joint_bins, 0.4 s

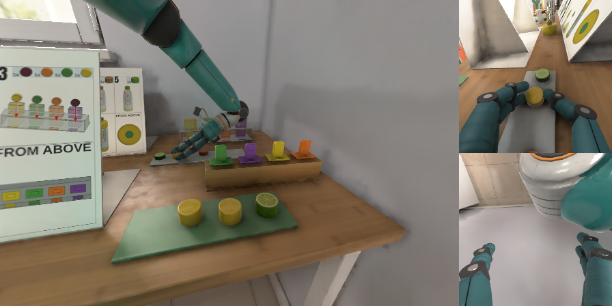R joints 161 -4 48 134 22 103 -7, 132 -310 430, 20 -9 -97, 44 90 1, 126, tips 0 -75 146, 12 74 147, -12 74 147. L joints 93 74 -113 73 -69 107 75, 302 509 23, -87 18 -45, 30 93 -22, 24, tips 0 21 146, 12 -18 147, -12 -22 147. Torso joints 409. Base. Head 52 24. Camera 157 72 211, 57 72 -41, 78 -62 0

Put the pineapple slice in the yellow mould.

128 128 128 128 128 128 128 255 128 128 128 128 128 128 128 128 128 131 131 128 132 128 129 130 13 128 123 125 128 129 126 128 129 126 128 128 128 128 128 128
